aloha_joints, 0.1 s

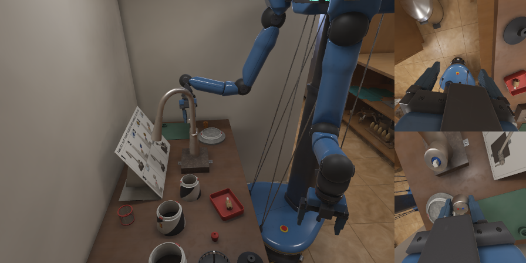R joints 19 15 90 23 -107 -78, 512 -278 147, 6 38 -92, 91 -40 -11, 40. L joints 50 7 102 0 -110 1, 331 520 146, 0 0 -100, 78 -62 0, 94. Torso joints 727. Base. Camera 803 867 780, -24 -82 -51, -95 30 -4
[0.881, 0.131, 1.787, -0.002, -1.920, 0.018, 1.00, 0.337, 0.255, 1.569, 0.407, -1.874, -1.356, 0.43, 0.727, 0.000, 0.000, 0.000]

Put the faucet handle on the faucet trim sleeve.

[0.881, 0.131, 1.787, -0.002, -1.920, 0.018, 1.00, 0.354, 0.247, 1.594, 0.458, -1.883, -1.198, 0.32, 0.727, 0.000, 0.000, 0.000]
